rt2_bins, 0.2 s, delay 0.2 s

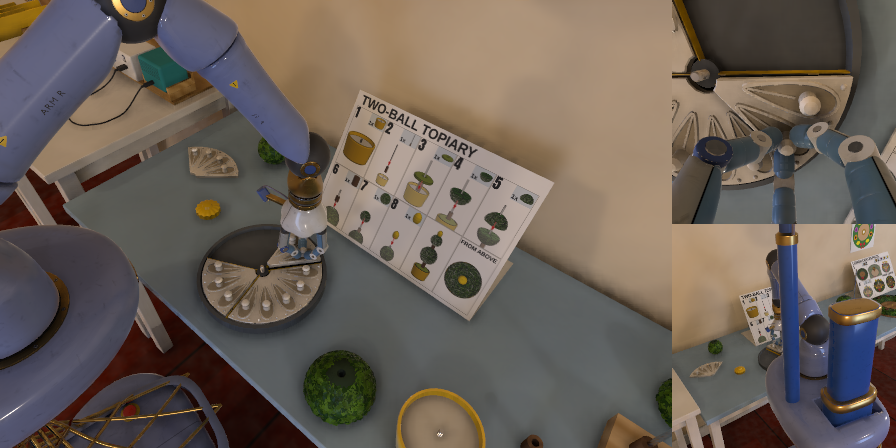R 522 -39 49, -3 5 -100, 99 -10 -3, 9, tips 0 -10 146, 12 7 146, -11 6 146. Base. Camera 209 -509 743, 44 52 -74, 79 -62 4

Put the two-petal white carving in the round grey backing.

0 128 128 125 128 128 128 255 128 128 128 128 128 128 128 128 128 128 128 128
